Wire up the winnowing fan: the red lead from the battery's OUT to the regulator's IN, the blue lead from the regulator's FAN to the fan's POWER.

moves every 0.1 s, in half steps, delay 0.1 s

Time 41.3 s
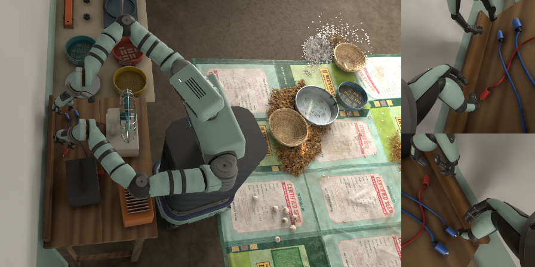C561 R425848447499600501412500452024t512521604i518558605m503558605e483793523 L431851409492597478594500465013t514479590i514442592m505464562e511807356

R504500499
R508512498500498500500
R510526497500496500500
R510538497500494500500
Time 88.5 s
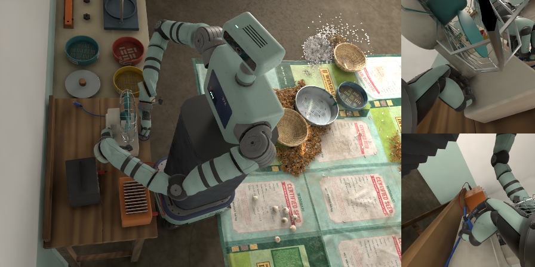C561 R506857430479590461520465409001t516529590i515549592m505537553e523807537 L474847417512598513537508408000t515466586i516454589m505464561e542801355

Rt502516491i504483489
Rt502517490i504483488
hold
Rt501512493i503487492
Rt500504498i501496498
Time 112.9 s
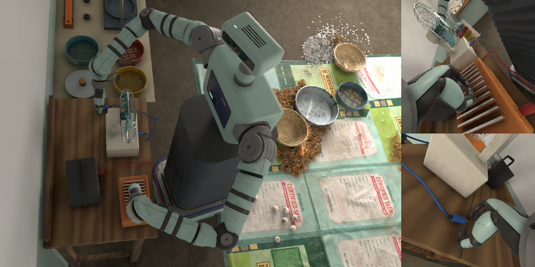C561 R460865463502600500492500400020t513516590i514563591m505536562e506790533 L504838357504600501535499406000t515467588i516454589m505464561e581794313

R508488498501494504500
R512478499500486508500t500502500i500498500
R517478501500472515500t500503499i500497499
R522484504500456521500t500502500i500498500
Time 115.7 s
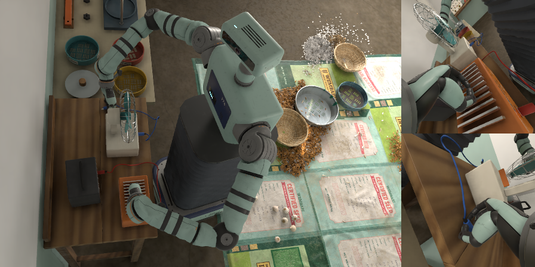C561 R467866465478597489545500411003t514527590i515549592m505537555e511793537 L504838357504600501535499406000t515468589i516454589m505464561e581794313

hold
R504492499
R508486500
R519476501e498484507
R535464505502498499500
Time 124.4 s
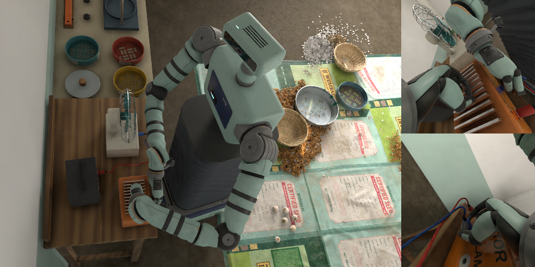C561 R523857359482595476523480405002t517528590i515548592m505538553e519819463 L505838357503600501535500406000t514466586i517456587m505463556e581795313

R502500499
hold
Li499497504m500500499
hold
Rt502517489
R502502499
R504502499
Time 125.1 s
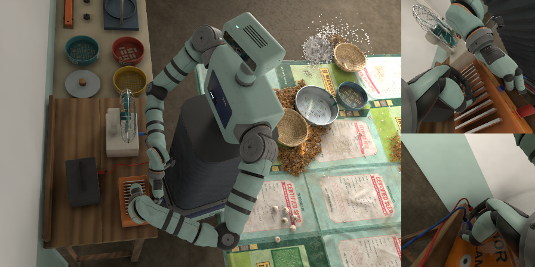C561 R523857359482595476523480405002t516528590i515548592m505538553e519819463 L505838357503600501535500406000t514467586i517457587m505463556e581795313

hold
hold
Rt501509496i502490495 Li499496504
Rt501500500i500499500
Rt500499500i500501500
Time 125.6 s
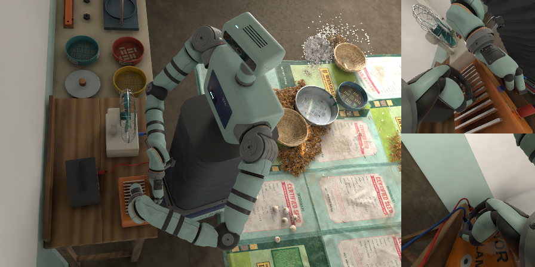C561 R523857359482595476523480405002t516528590i515548592m505538553e519819463 L505838357503600501535500406000t515467586i517457587m505463556e581795313

Rt500499500i500501500 L501524498
Rt500498499i500502499
Rt500498500i500502499
Rt499492500i499509499m500499504
Rt499494501i499507499m500500505
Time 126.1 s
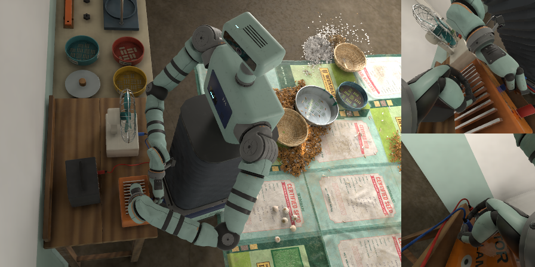C561 R523857359482595476523480405009t515523590i515553592m505537553e519819463 L505838357503600501535500406000t515467586i517457587m505463556e581795313

Rt499497500m500500505
Rm500500505
R502498499t500502500m500500504 L501520498t501502503m500500501
R504494501m500500504 L504516499t500505504i498493505m500501503
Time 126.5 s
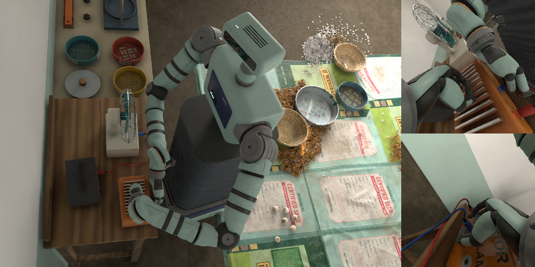C561 R523857359482595476523480405015t515520590i514558591m505537559e519819463 L505838357503600501535500406000t515467586i517457587m505463556e581795313

R513484503t499497500i499504500 L504500499t500509505i498489505m500500504
R526466505t499496500 L502480499t500511505i498487505m500500504
R536444509t499494500i499505500 L502450501i498488504m500499503
R540424508t499494500i499505500 L507418502t499510501i498489501m500500502
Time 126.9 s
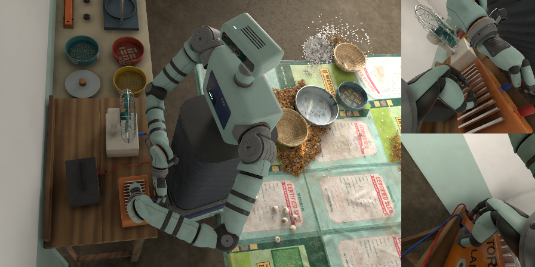C561 R528849360482595476523480405020t514517590i514562591m505537562e519820464 L505833357504600501535499406009t515476591i515445591m505463560e581792312

R539424506 L507410502t499504500i499496500m500500502
R534438503t499494501i499506500 L504422499t499508501i499493500
R526456497 L501442498t498511501i499490500
R515472496 L501464496t499510500
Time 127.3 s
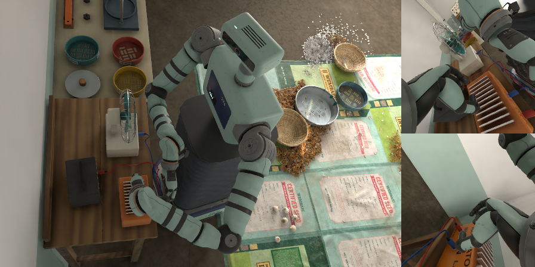C561 R534836361482595476523480405028t513511591i513567591m505537562e519818462 L505817357503600500535499406019t514483591i514438592m505463562e580783309

R508484498 L503482497t498506500
Lt500502500
Lt500501500
hold
hold
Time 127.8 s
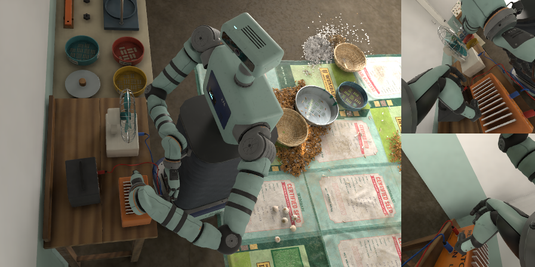C561 R535833361482595476523480405031t513509591i513569591m505537562e519817460 L505814357504600501535499406032t513491592i513431592m505463562e579780308

hold
hold
L504502499
hold
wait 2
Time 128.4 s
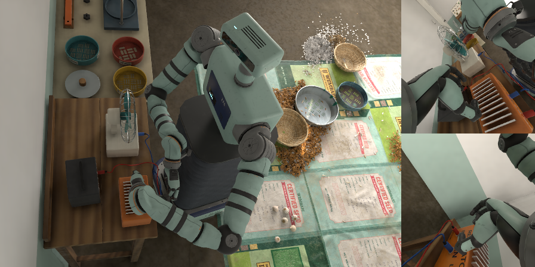C561 R535833361482595476523480405031t513509591i513569591m505537562e519817460 L505814357504600501535499406032t513491592i513431592m505463562e579780308

hold
hold
hold
hold
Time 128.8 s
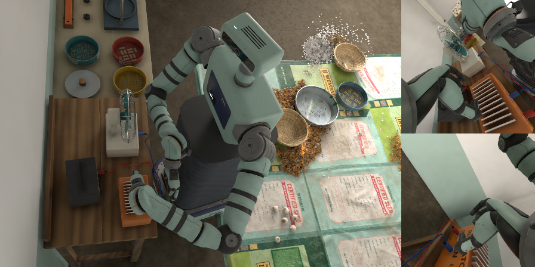C561 R535833361482595476523480405031t513509591i513569591m505537562e519817460 L505814357504600501535499406032t513491592i513431592m505463562e579780308

hold
hold
hold
hold
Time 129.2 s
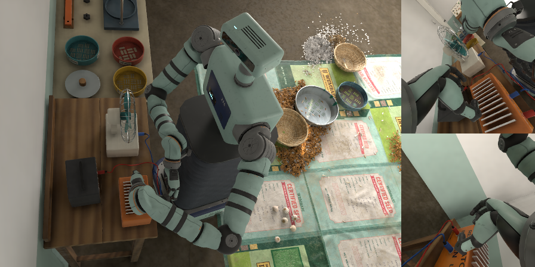C561 R535833361482595476523480405031t513509591i513569591m505537562e519817460 L505814357504600501535499406032t513491592i513431592m505463562e579780308

done
